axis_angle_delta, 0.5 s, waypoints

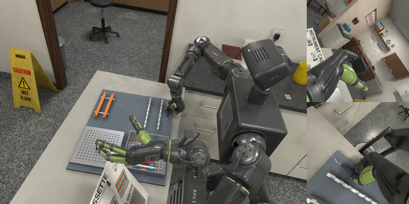R 315 -249 896, 46 4 -89, -88 -8 -46, 1, tips 20 24 126, 20 43 116, 6 36 72, -9 33 67, -19 34 62. L 470 302 1334, 83 -56 3, -56 -82 10, 96, tips 15 12 123, 21 -106 124, 4 -106 125, -13 -107 122, -28 -104 102. Base. Camera 355 696 1839, 5 -72 -69, -98 -15 9

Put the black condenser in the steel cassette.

right position: 0.1 0.2 4.3; rotation: 0.08 0.33 -0.94 2.5; gripper: 0.1; thumb: 0.1 0.4 0.0; index: 0.0 -0.1 -0.1; middle: 0.0 0.1 0.0; ring: 0.0 0.0 -0.1; little: 0.1 0.0 0.0
left position: 0.0 0.0 0.0; rotation: -0.01 -1.00 0.05 0.1
base: 0.0 0.0 0.0
